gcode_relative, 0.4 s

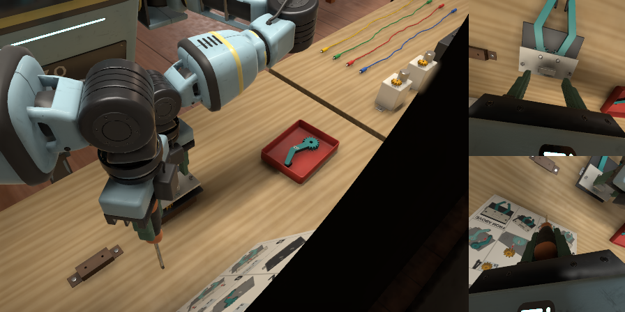R 551 -38 249, 0 0 -100, -71 71 0, 29. L 385 68 105, 1 0 -100, -9 100 0, 62. Base. Camera 838 -115 688, -53 42 -74, 60 80 2

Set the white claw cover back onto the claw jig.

T1 G91 G1 X0.0 Y0.0 Z0.0 A0.0 B0.0 C0.0 S0.0
T2 G91 G1 X-0.1 Y3.4 Z50.8 A-0.1 B-0.1 C0.0 S67.5
